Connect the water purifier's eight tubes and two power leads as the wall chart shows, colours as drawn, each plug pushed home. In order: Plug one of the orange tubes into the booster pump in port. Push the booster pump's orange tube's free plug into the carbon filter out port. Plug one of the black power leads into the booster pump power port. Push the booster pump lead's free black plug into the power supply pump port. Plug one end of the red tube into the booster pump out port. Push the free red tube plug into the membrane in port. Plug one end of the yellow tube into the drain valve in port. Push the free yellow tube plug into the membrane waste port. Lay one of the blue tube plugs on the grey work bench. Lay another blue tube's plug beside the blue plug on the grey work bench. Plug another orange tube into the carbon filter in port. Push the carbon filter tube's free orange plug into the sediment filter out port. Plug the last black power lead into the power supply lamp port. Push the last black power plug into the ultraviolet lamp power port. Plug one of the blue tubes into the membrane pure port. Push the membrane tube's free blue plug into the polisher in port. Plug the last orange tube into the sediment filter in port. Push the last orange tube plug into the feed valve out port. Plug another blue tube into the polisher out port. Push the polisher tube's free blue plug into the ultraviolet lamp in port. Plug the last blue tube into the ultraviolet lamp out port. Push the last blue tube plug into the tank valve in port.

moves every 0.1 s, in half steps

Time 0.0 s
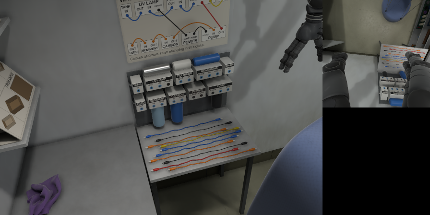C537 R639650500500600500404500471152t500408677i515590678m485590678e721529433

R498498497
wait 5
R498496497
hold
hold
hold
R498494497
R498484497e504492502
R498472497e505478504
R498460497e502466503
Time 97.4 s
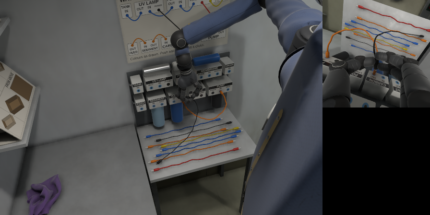C537 R525721546512599507412514455001t500486659i515506660m485514660e610588541

R600540555507516500500
R600540555507516500500
R599536554506516501500
R594534552506516501500
R591536552504514500500
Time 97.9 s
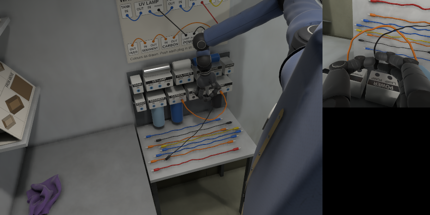C537 R552732562513599510406515470001t500486659i515506660m485514660e632593536

R575532548504510500500
R554528549504506500500
R528520549
R509512541503502501500
R499504529
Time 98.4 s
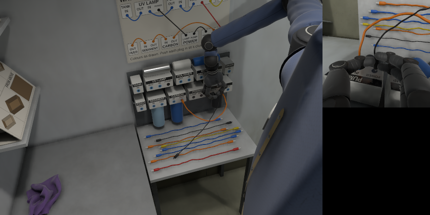C537 R562739575514598511404516475001t500486659i515506660m485514660e636595535

hold
hold
hold
R501496497
hold
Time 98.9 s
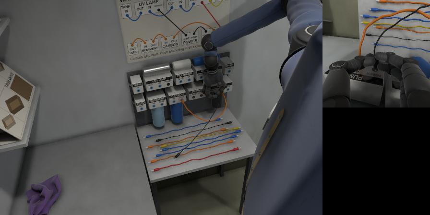C537 R562739576513598512404516475001t500486659i515506660m485514660e636595535

hold
hold
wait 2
R502498496
R502502496504500502500
R503506498507500503500
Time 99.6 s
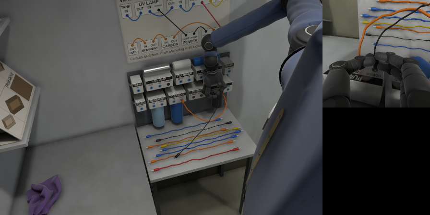C537 R562740576513598513404516475001t500486659i515506660m485514660e637595535

R505506497508502502500
R505506497508502502500
R502502499
R501500502
R499502503
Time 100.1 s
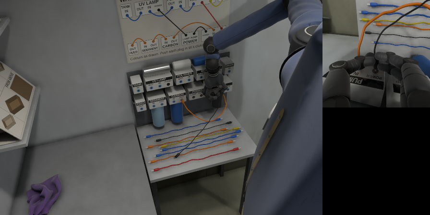C537 R562742577512598517404516477001t500486659i515505660m485514660e637595535

R499502503
R499498503
R499496503
R499496503
R499496503
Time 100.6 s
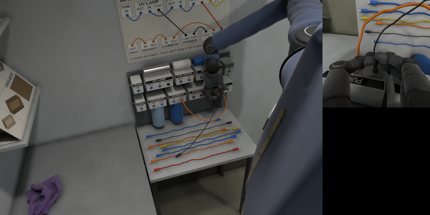C537 R562742578512598517404516477001t500486659i515505660m485514660e637595535

R499496506
R498496508
R497498511
R497498514
R496498517
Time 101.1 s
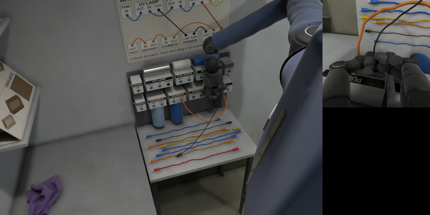C537 R562742579512598517404516477001t500486659i515505660m485514660e636595535

R501498497
hold
hold
hold
hold
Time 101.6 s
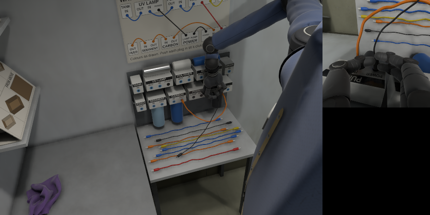C537 R562742580512598518404516477001t500486659i515505660m485514660e636595535

hold
hold
R501496497
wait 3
Ri500489493
Rt500508494i500496496m500492496
Rt500499499i500507499m500500499
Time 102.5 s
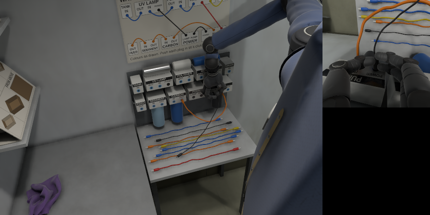C537 R562742580512598517404516477001t500486659i515506660m485514660e636595535

Rt500493501i500511499m500505500
Rt500493501i500513500m500506500
Rt500493500m500506500
Rt500498499i500505500m500502500
Ri500501500
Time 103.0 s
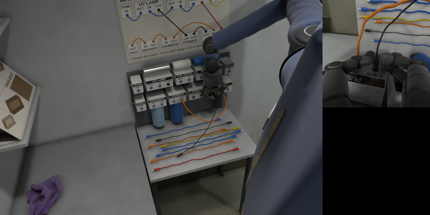C537 R562742580512598517404516477019t500479658i515520660m485520660e636595535

R500490493t500501500i500499500
R500472481
R492462465500496500500
R475472438496484498500
R457488412493470497500
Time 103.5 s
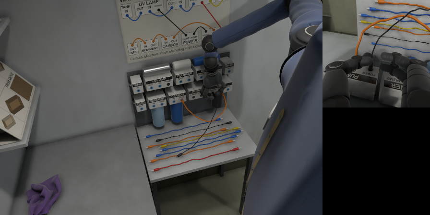C537 R559737572511598517405516472017t500479659i515519660m485519660e639595534

R442500395491454496500
R436506389488444496500
R436508389487438494500e442502517
R437510391487434494500e435502517
R435516399486430497500e437504516
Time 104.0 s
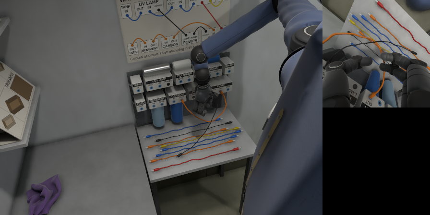C537 R542739543508599512434515426017t500479659i515519660m485519660e626595538

R438526411486430497500e430506516
R434534424487432498500
R427540432488432500500
R424550439490430499500
R420556444491432501500
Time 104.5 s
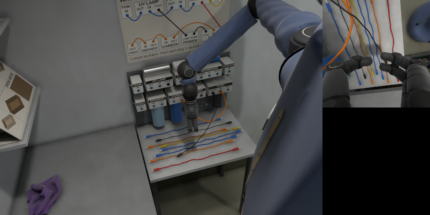C537 R520752521504600505502505400017t500479659i515519660m485519660e602599541

R414560441490432504500e394524500
R413558443492438505500
R415556447493448504500
R427556451495460503500
R443552462498472504500e444552485
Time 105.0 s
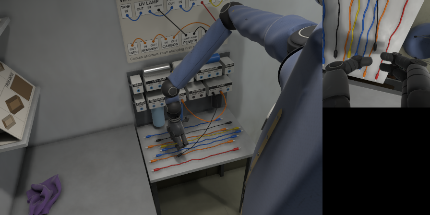C537 R497769507501600500549499413017t500479659i515519660m485519660e572608539

R461546472499484503500e468554487
R479540485499494503500e479540489
R490528492e484520493
R499514498e496510498
R501502497501500502500
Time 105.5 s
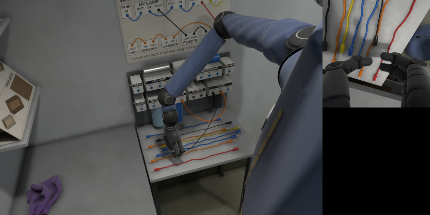C537 R493777504500600499554499416017t500479659i515519660m485519660e565616537

hold
hold
hold
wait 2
R511508507
R526522515500502500500
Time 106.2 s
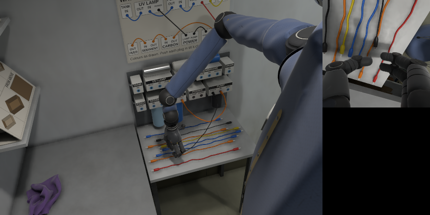C537 R495779505500600500554499416017t500479659i515519660m485519660e566617537

R537534522500504500500
R539538525501506502500
R534538521
R520534513
R510530505
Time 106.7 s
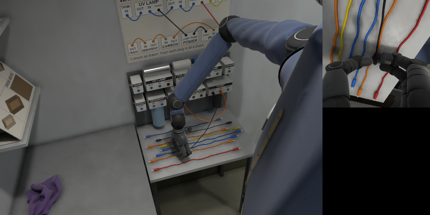C537 R503790511500600500551500414017t500479659i515519660m485519660e571621537

R502520499
R501508497
hold
hold
Rt500504500i500496500m500496500
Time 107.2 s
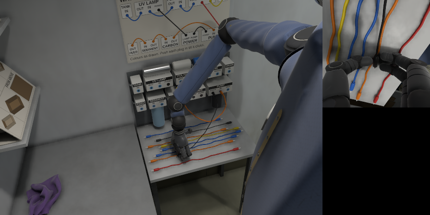C537 R503792511500600500551500414017t500479659i515519660m485519660e570623536

Rt500505500i500495500m500495500
Ri500495500
Rt500504500i500495500m500495500
Rt500503500i500495500m500495500
Rt500504500i500495500m500495500
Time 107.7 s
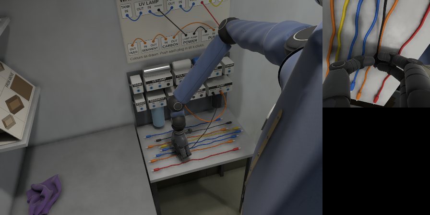C537 R503792511500600500551500414005t500485659i515512661m485513661e570623536

Rt500500499i500499499m500499499
Rt500503497i500498498m500498498
Rt500505496i500496497m500496497
Rt500507496i500495497m500494497
hold
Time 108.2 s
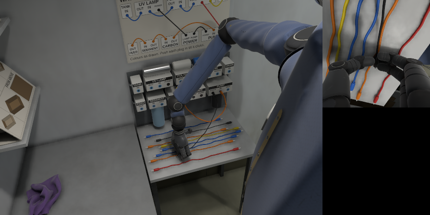C537 R503792511500600500551500414005t500485659i515512660m485513660e570623536

Rt500507496i500494497m500493497
hold
R502494496
R509480492e505488504
R522464486
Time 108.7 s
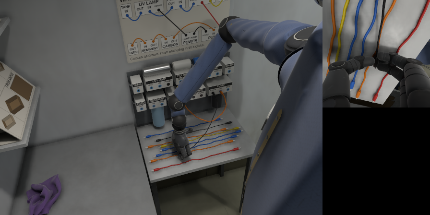C537 R504790510500600500551500414005t500485659i515512660m485513660e571622537

R548464482500498500500
R577472483500492500500
R590474501500486500500
R582476515499482498500e587486507
R556506515499486498500e554508499
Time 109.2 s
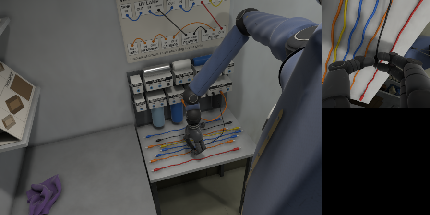C537 R524783510500600500560500420005t500485659i515511660m485513660e590616540

R529540508e507522496
R509544504500498500500
R501530502
R501514497
hold
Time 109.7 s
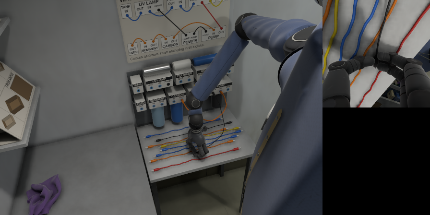C537 R526792511500600500561500421005t500485659i515511660m485513660e590621538

R502496499
R502496499
hold
hold
Rt500505497i500496498m500494497
Rt500502499i500499499m500498499
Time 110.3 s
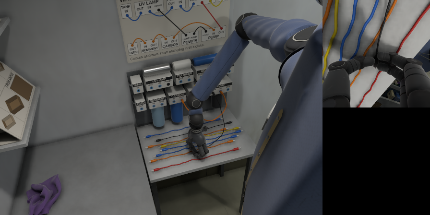C537 R526792511500600500561500421005t500485659i515511660m485513661e590621538

Rt500499500i500501500m500501500
Rt500498500i500502500m500502500
Rt500496500i500504500m500504500
Rt500494500i500507500m500506500
Rt500496500
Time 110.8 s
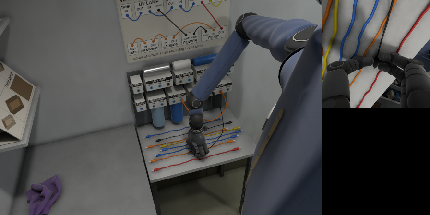C537 R526792511500600500561500421012t500481659i515515660m485517661e590621538

Rt500498500
Rm500501500
hold
R501494497
R499480498
R497464495
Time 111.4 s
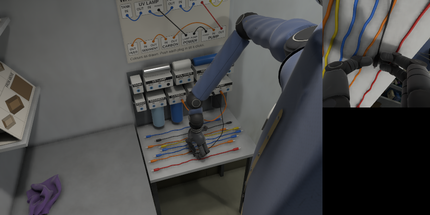C537 R526791511500600500561500421018t500479659i515519661m485519661e591620539

R487454487
R476452477
R470460471501498497500
R470468471
R476476480
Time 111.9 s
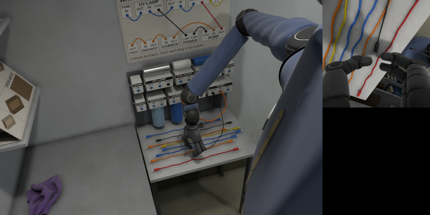C537 R520780506500600500562500422018t500479659i515519661m485519661e589617539

R483482484
R492488491
hold
R501498497
hold
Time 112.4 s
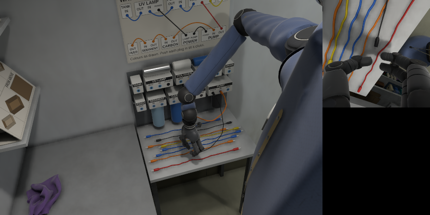C537 R517778504501600500562500422018t500479659i515519661m485519661e588616539

hold
hold
hold
R507504503500502500500
R517518508500506500500
R528530515498512501500
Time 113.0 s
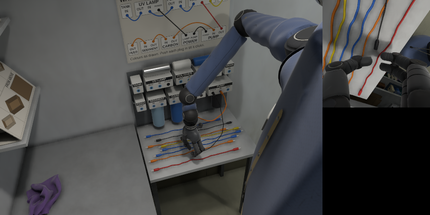C537 R519781506501600500559499420018t500479659i515519661m485519661e589617539

R537538522498518501500
R535540523500518500500
R529536517500514500500
R518528510
R509522504501502502500
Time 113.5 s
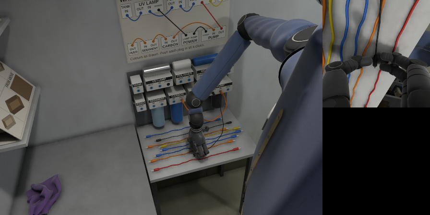C537 R527791511501600499550498413018t500479659i515519661m485519661e592621538

R502516499
R501508497
R501502497
R501502497
Rt500506500i500494500m500494500
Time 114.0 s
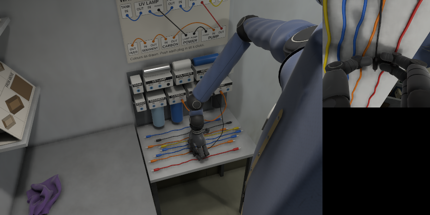C537 R527794511500600499549499413018t500479659i515519661m485519661e592623538

hold
hold
Rt500504500i500494500m500494500
R501500497t500498499i500494499m500499499
Ri500494499
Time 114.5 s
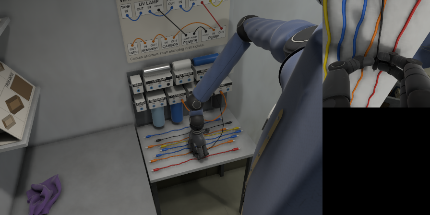C537 R527794511500600499549499413007t500483659i515511661m485514661e592623538

R502502499i500494499
Ri500494499
Rt500500501i500494500
Rt500503500i500498499m500498500
R501502497t500509496i500494495m500494497
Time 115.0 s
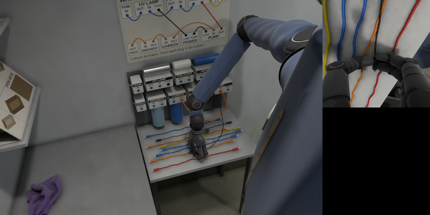C537 R527794511500600499549499413006t500482658i515507661m485514660e592623538

Rt500514493i500490493m500489495
Rt500515492i500488492m500488494
hold
Rt500513493m500488494
R502502499
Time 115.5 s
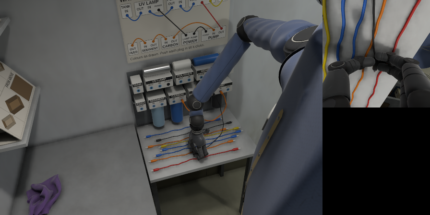C537 R527794511500600499549499413001t500485657i515506660m485513659e592624538

hold
hold
hold
hold
hold
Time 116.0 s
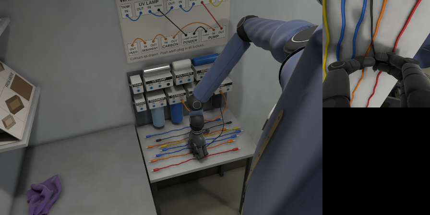C537 R527795511500600499550499413001t500486657i515506660m485513659e592624538

R501480497500504500500
R504454495502510499500
R509426488502524499500
R516406483502542499500
R525392494502556499500e565446506
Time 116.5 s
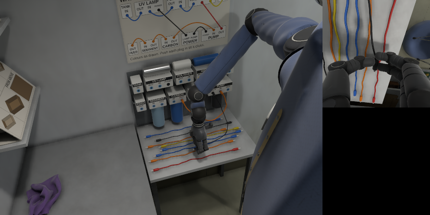C537 R529777509500600500527500404001t500486657i515506660m485513659e601617539

R529384513503564501500
R535384530503572501500
R538392542503574501500
R540398553503576501500
R541408562503574501500
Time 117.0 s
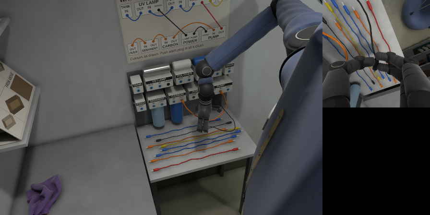C537 R539748520498600504460503408001t500486657i515506660m485513659e626602538

R537420578503574501500
R529434595504572502500
R518458609502568503500
R514482616502564503500
R510496614502560503500
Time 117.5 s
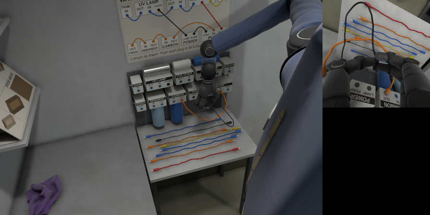C537 R545737549498600506413502451001t500486657i515506660m485513659e639596534

R505502603504552502500
R502504586504538502500
R497504570504524502500
R495504553
R494504536
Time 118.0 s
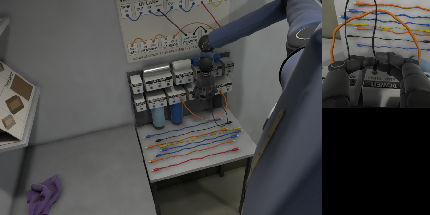C537 R545739570499600508403501475001t500486657i515506660m485513659e636597535

R494500518
R499498503
hold
R502496496
hold
hold
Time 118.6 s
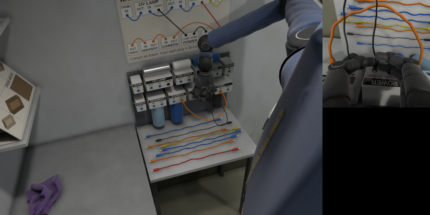C537 R544739571499600508403501475001t500486657i515506660m485513659e635598535

hold
R501498497
R500502500
R501506502501500502500e487500506
R500506500
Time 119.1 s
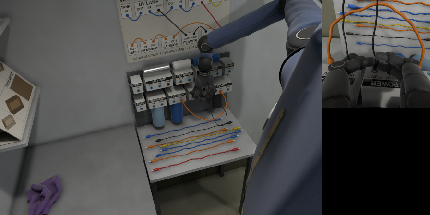C537 R544741572498600508403501475001t500486657i515506660m485513659e634598536

R498502501501498502500
R500502500
R501500502
R499500503
R499498503
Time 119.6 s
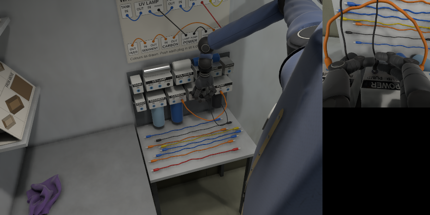C537 R544742573498600509403500474001t500486657i515506660m485513659e633598536

R499496503
R500494504
R500494504
R500494504
R500496507
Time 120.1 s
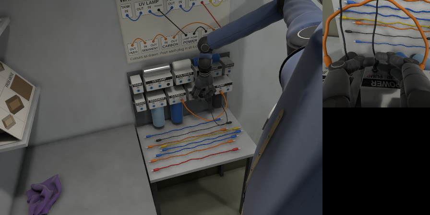C537 R543742574498600509403500474001t500486657i515506660m485513660e633598536

R497496511
R496496512
R496496512
R496496512
R497494511
